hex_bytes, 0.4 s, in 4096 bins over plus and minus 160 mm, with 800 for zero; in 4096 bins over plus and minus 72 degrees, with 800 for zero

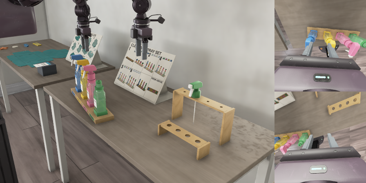R 17 315 1123, -1 100 0, 40 0 -92, 50. L -297 380 1503, 0 100 1, 46 1 -89, 50. Base. Camera 679, 0 40 92, 100 0 0

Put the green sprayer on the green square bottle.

80580A8048008008008B698FAC98D28027FD7A78C2800800800
